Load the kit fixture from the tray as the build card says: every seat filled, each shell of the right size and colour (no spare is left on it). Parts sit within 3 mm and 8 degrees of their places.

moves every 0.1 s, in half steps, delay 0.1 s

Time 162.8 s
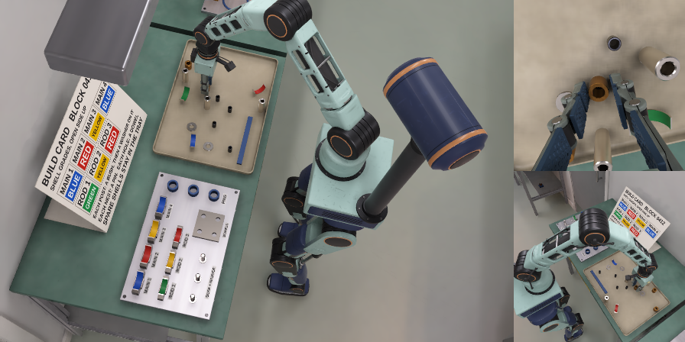C565 R494905510498600492476491403024e542769475

hold
hold
R500498500
R500490500
R501478501
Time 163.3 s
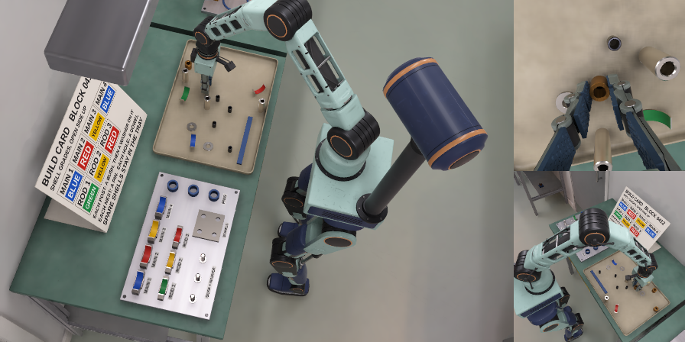C565 R494905510498600492476491403023e542769475

R503464500
R503456500
R501462499
R500474500
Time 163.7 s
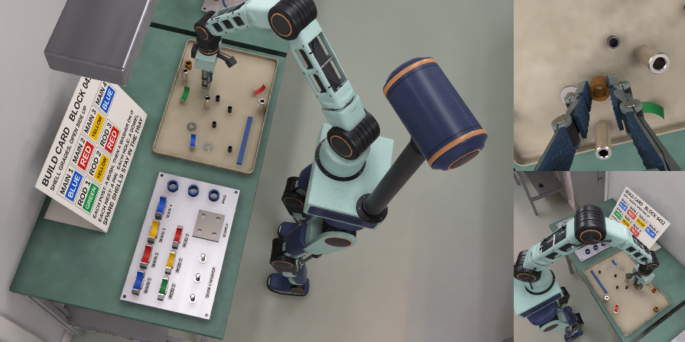C565 R495898510498600492476492403023e545765473

R499486501
hold
R499500499
hold
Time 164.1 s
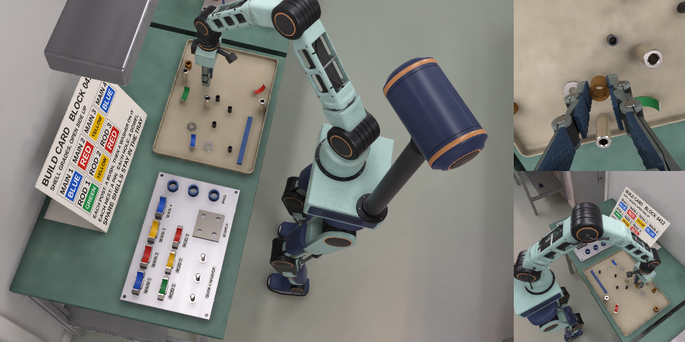C565 R495894510498600492476491403023e546764472

hold
hold
R501486501
R500472500
